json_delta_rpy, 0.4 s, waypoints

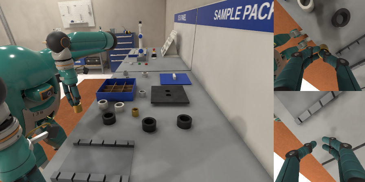R 543 -335 939, 0 0 -100, 96 -27 0, 14, tips 0 -16 145, 12 15 147, -12 15 147. L 389 -35 962, -1 0 -100, 89 -45 -1, 0, tips 0 6 144, 12 -6 146, -12 -6 146. Base. Camera 817 -421 1247, -34 84 -43, 93 35 -5

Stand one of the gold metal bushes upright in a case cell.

{"right": {"position": {"x": 1.2, "y": 1.2, "z": -0.5}, "rotation": {"roll": -0.1, "pitch": 0.1, "yaw": 0.0}, "thumb": {"thumb_x": 0.0, "thumb_y": -0.1, "thumb_z": 0.0}, "index": {"index_x": 0.0, "index_y": 0.6, "index_z": 0.0}, "middle": {"middle_x": 0.0, "middle_y": 0.6, "middle_z": -0.3}}, "left": {"position": {"x": 1.3, "y": 1.0, "z": -0.2}, "rotation": {"roll": -0.1, "pitch": 0.1, "yaw": 0.0}, "thumb": {"thumb_x": 0.0, "thumb_y": -22.4, "thumb_z": -13.4}, "index": {"index_x": 0.0, "index_y": 18.8, "index_z": -9.9}, "middle": {"middle_x": 0.0, "middle_y": 17.4, "middle_z": -9.4}}, "base": {"forward": 23.1, "left": 10.3, "turn_left": 9.5}}
